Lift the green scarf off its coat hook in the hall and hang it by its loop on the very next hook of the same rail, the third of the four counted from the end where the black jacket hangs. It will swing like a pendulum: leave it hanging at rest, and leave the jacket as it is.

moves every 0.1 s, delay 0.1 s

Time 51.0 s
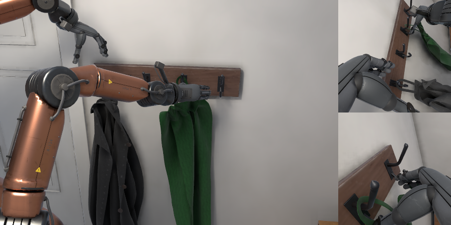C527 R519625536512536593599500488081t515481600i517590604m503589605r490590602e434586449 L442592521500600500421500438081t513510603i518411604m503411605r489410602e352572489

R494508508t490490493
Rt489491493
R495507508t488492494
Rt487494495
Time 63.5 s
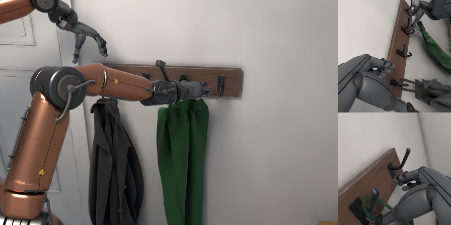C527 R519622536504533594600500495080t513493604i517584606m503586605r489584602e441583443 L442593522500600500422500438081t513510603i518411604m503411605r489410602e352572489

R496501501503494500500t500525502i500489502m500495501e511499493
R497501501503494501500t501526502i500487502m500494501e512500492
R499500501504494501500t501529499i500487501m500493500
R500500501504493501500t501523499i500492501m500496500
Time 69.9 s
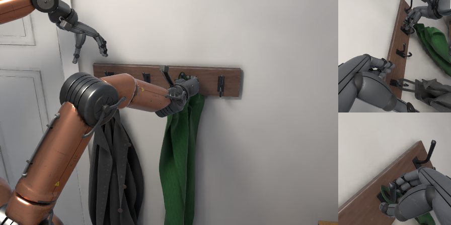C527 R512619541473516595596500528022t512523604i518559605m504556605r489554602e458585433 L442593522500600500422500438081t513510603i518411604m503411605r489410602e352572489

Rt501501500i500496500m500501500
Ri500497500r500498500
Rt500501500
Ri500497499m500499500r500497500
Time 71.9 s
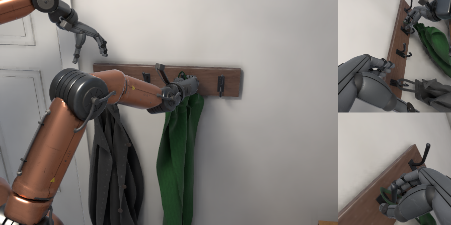C527 R512618541485516598599500515023t512521604i517556605m503557605r490552603e451583436 L442593522500600500422500438081t513510603i518411604m503411605r489410602e352572489

R499496500500507500500t501501500
R499497499500507500500t501502500i500499500m500499500
R499497498500507500500t501503500r500499499
R500496498500507500500t501502500
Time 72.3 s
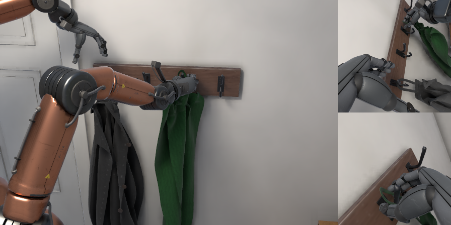C527 R512617540495515599600500505021t512522604i517556605m503556605r490552602e444582439 L442593522500600500422500438081t513510603i518411604m503411605r489410602e352572489

R500496498500507500500
R499497498500506500500t501500500i500501500m500501500
R499497499500506500500t500499500r499500500
R499497499500506500500
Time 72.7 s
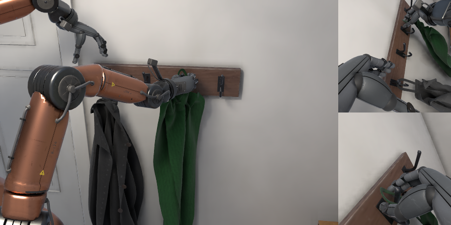C527 R512615540504515599600500496021t512522604i517556605m503556605r489552602e437582443 L442593522500600500422500438081t513510603i518411604m503411605r489410602e352572489

R498497499500505500500
R499498499500504500500r501500500
R499498499499503500500
R499498498500502500500
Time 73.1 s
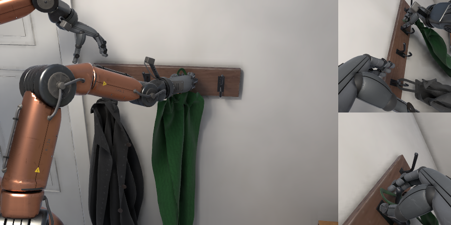C527 R512615539510516598599500490022t511522604i517557605m503557605r489553602e432583446 L442593522500600500422500438081t513510603i518411604m503411605r489410602e352572489

R499498499500502500500t501499500
R499499499
hold
hold
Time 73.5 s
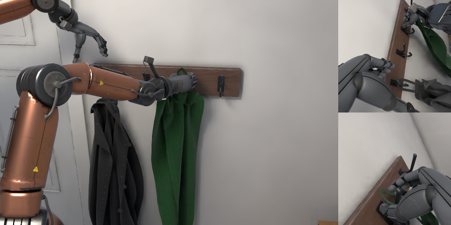C527 R512615539512516598599500488023t511521604i517557605m503557605r490553602e431583446 L442593522500600500422500438081t513510603i518411604m503411605r489410602e352572489

Rt502500500
Rt502501500
Ri500499500
R500499499t501502500m500499500
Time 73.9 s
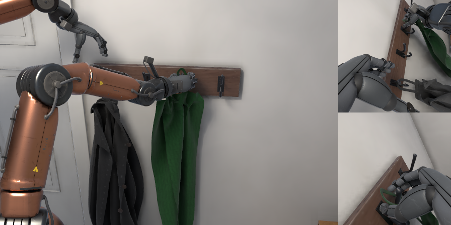C527 R512615539512516598599500488022t511522604i517556605m503557605r490553602e431583446 L442593522500600500422500438081t513510603i518411604m503411605r489410602e352572489

Rt501501500
R500498498499501501500t501500500
R499498497499502501500i500501500
R498498497498503500500m500501500
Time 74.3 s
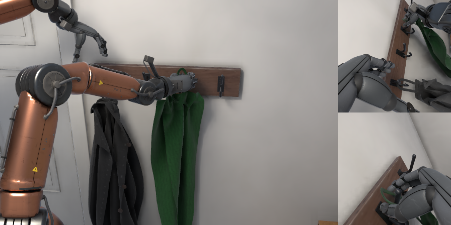C527 R512614539513517598599500486021t511523604i517556605m504556605r490553602e430583447 L442593522500600500422500438081t513510603i518411604m503411605r489410602e352572489

R499498497498503500500t501499500
R499498497498503501500
R499498496498503501500
R499498496498503500500
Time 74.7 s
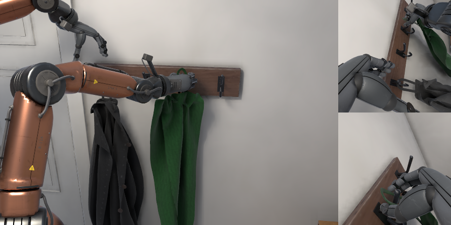C527 R512614538518520596598500482022t511522604i517557605m503557605r490553602e426584448 L442593522500600500422500438081t513510603i518411604m503411605r489410602e352572489

R499499497497504500500t502501500i500499500m500499500
R499500497497504501500t502503500
R499499497497504501500i500498500
R500499497497504501500i500499500
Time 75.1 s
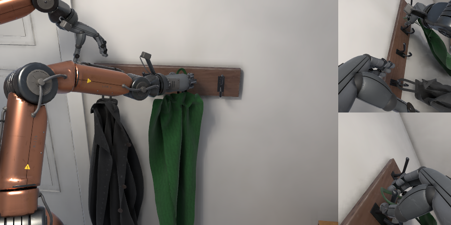C527 R512614536523524594597500476020t512523604i517556605m503556605r490553602e421586451 L442593522500600500422500438081t513510603i518411604m503411605r489410602e352572489

R499499497498504501500t501500500
R499500497498504500500i500501500
R499500497498504500500t501499500
R499500497498503501500m500501500
